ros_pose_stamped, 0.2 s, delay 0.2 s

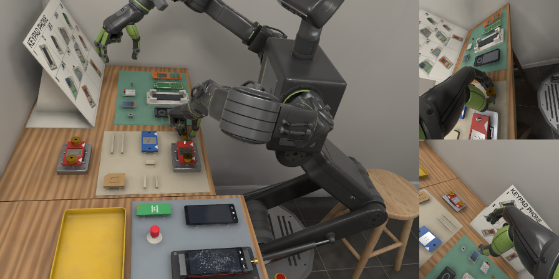R 531 -1 221, 0 0 -100, 94 35 0, 62, tips 15 8 124, 24 85 125, 7 85 125, -10 41 66, -21 39 60. L 330 64 15, 0 1 -100, -57 82 0, 18, tips 16 -32 123, 23 -66 125, 6 -66 124, -10 -40 61, -20 -39 56. Camera 374 932 656, -11 -79 -60, -99 4 12
right_pose: {position: {x: 0.5309, y: -0.0008, z: 0.2211}, orientation: {x: 0.571, y: 0.821, z: 0.000, w: 0.000}}
right_gripper: {position: 0.0624}
right_thumb: {thumb_x: 0.0154, thumb_y: 0.0080, thumb_z: 0.1241}
right_index: {index_x: 0.0238, index_y: 0.0853, index_z: 0.1253}
right_middle: {middle_x: 0.0065, middle_y: 0.0854, middle_z: 0.1249}
right_ring: {ring_x: -0.0100, ring_y: 0.0406, ring_z: 0.0659}
right_little: {little_x: -0.0214, little_y: 0.0391, little_z: 0.0595}
left_pose: {position: {x: 0.3301, y: 0.0644, z: 0.0146}, orientation: {x: -0.298, y: 0.955, z: 0.002, w: 0.002}}
left_gripper: {position: 0.0184}
left_thumb: {thumb_x: 0.0160, thumb_y: -0.0325, thumb_z: 0.1228}
left_index: {index_x: 0.0235, index_y: -0.0659, index_z: 0.1246}
left_middle: {middle_x: 0.0064, middle_y: -0.0658, middle_z: 0.1242}
left_ring: {ring_x: -0.0098, ring_y: -0.0402, ring_z: 0.0611}
left_little: {little_x: -0.0205, little_y: -0.0390, little_z: 0.0557}

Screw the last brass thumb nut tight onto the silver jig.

right_pose: {position: {x: 0.5310, y: -0.0009, z: 0.2210}, orientation: {x: 0.571, y: 0.821, z: 0.000, w: 0.000}}
right_gripper: {position: 0.0627}
right_thumb: {thumb_x: 0.0155, thumb_y: 0.0077, thumb_z: 0.1241}
right_index: {index_x: 0.0238, index_y: 0.0849, index_z: 0.1253}
right_middle: {middle_x: 0.0065, middle_y: 0.0856, middle_z: 0.1250}
right_ring: {ring_x: -0.0100, ring_y: 0.0406, ring_z: 0.0660}
right_little: {little_x: -0.0211, little_y: 0.0392, little_z: 0.0590}
left_pose: {position: {x: 0.3296, y: 0.0649, z: 0.0164}, orientation: {x: -0.298, y: 0.955, z: 0.002, w: 0.002}}
left_gripper: {position: 0.0028}
left_thumb: {thumb_x: 0.0169, thumb_y: -0.0444, thumb_z: 0.1195}
left_index: {index_x: 0.0224, index_y: -0.0594, index_z: 0.1235}
left_middle: {middle_x: 0.0059, middle_y: -0.0584, middle_z: 0.1222}
left_ring: {ring_x: -0.0097, ring_y: -0.0410, ring_z: 0.0572}
left_little: {little_x: -0.0207, little_y: -0.0396, little_z: 0.0532}
